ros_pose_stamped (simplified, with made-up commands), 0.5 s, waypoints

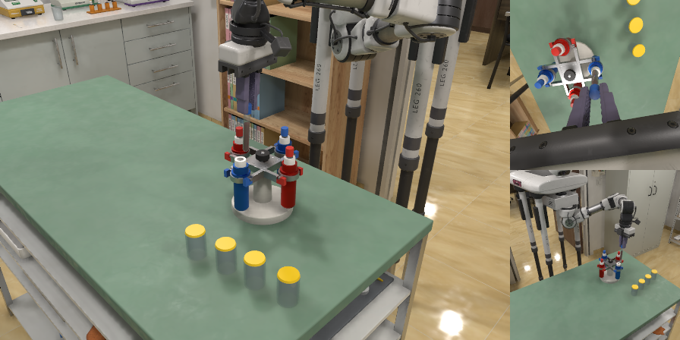R 738 15 276, 0 -6 -100, 100 -5 0, 15. Base. Camera 1400 506 608, -71 -50 -50, -58 81 0
pose: {position: {x: 0.7384, y: 0.0148, z: 0.2758}, orientation: {x: 0.725, y: 0.688, z: -0.021, w: 0.020}}
gripper: {position: 0.0153}
base: {forward: 0.0000, left: 0.0000, turn_left: 0.000}

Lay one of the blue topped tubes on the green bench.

pose: {position: {x: 0.7552, y: 0.1483, z: 0.1506}, orientation: {x: 0.694, y: 0.687, z: -0.152, w: 0.153}}
gripper: {position: 0.0129}
base: {forward: -0.0002, left: 0.0001, turn_left: 0.000}
